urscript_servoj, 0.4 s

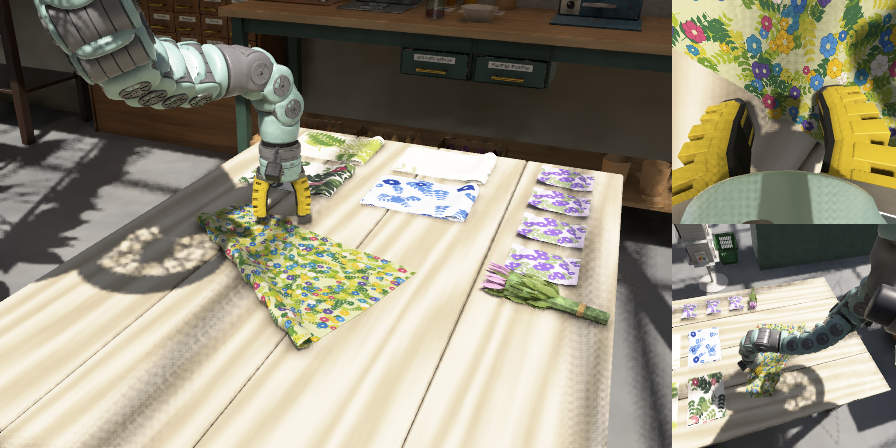R joints 7 7 -27 13 -49 -29 -53, 555 197 33, 1 1 -100, -96 27 -1, 46. Torso joints 698. Camera 233 -797 513, 35 83 -44, 92 -39 2
servoj([0.1294, 0.1177, -0.4659, 0.2345, -0.8476, -0.5011, -0.9291])
rq_move(119)
set_torso([0.698])

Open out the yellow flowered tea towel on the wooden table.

servoj([0.1302, 0.1148, -0.4636, 0.2357, -0.8460, -0.4978, -0.9349])
rq_move(123)
